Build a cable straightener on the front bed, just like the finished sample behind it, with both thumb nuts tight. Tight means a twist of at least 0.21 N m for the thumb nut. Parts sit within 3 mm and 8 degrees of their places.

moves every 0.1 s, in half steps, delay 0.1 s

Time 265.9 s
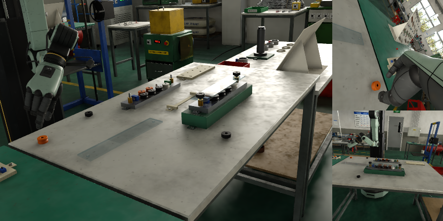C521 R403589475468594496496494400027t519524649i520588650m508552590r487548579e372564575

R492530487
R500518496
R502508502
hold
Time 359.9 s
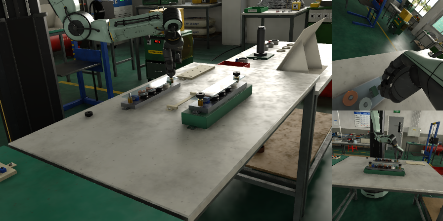C521 R498590594499600500509500600019t520536649i531573650m508575650r487550569e415533565

R500500500500564500500
R500502500500564498500
R500500500500564498500
R500500500500564498500
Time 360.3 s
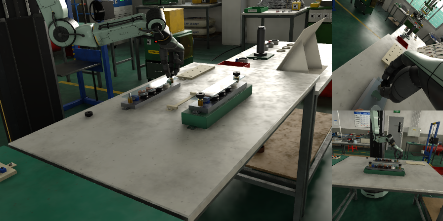C521 R499590594499600501556500583018t520535649i531573650m508574650r487552567e400538565

R500502500500560498500
R500500498500558500500
R500500498500556500500
R500500500500554500500
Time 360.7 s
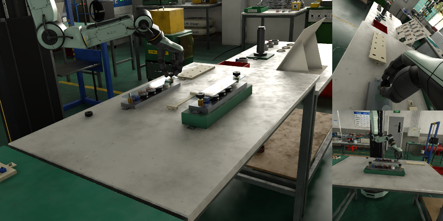C521 R499590594500600501588500548019t520536649i531573650m508574650r487552567e389539566

R500500500500554500500
R500500500500554498500
R500500500500554498500
R500500500500554500500
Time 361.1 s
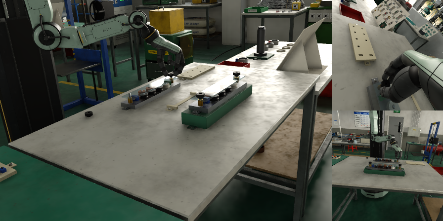C521 R499590594500600501600500508018t520535649i531573650m508574650r487552567e385540567

R500500500500554502500
R500500500500556500500
R500500500500560500500
R500500500500562502500
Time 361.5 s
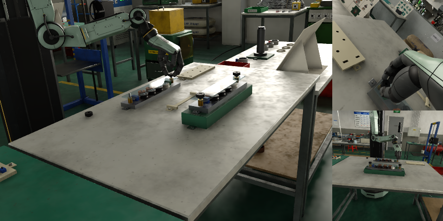C521 R499590594501600501594499466018t520535649i531572650m508574650r487552567e388539569

R500500500498564502500
R500500500498564500500
R500500500500564500500
R500500500500564502500
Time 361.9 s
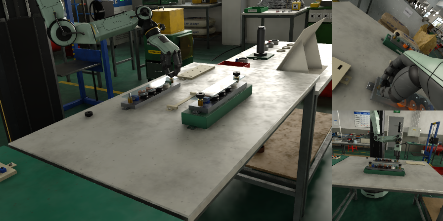C521 R499590594502600500567499425018t520535649i531572650m508574650r487552567e398538575

R500500500500564502500
R500500500500564502500
R500500500500564502500
R500500500500554502500
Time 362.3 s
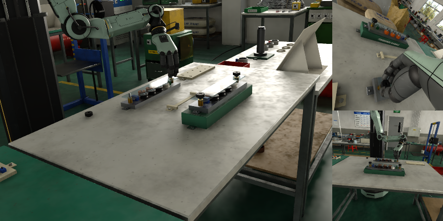C521 R499590593502600500523500403018t520536649i531572650m508574650r487552567e411533582

R500498500500538502500t500512497i499496499m499493497
R500498500500520502500
R500498500500508500500
hold
